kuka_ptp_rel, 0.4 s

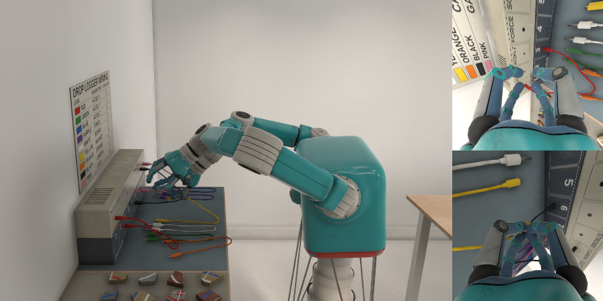R joints 110 21 -82 82 -116 79 -46, 577 51 76, 64 3 -77, 55 -72 43, 2, tips 0 -11 121, 6 0 118, 0 4 118, -13 0 122. L joints 127 66 -101 111 -111 68 -48, 588 222 188, 76 11 -64, -35 -76 -54, 24, tips 0 20 122, 18 0 122, 0 -18 122, -18 0 122. Torso joints 278. Base. Camera 237 1364 650, 11 -95 -29, -99 -12 2

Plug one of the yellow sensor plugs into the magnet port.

R: PTP_REL {A1 -0.97, A2 9.63, A3 4.64, A4 6.45, A5 12.92, A6 8.09, A7 0.57}
R: GRIP(0.0)
R: SET_thumb({thumb_x 0.0, thumb_y 11.4, thumb_z -10.9})
R: SET_index({index_x -13.4, index_y 0.0, index_z -16.8})
R: SET_middle({middle_x 0.0, middle_y -13.4, middle_z -16.5})
R: SET_ring({ring_x 13.8, ring_y 0.0, ring_z -18.7})
L: PTP_REL {A1 -0.33, A2 -5.37, A3 -1.88, A4 1.95, A5 -2.46, A6 3.49, A7 10.46}
L: GRIP(29.5)
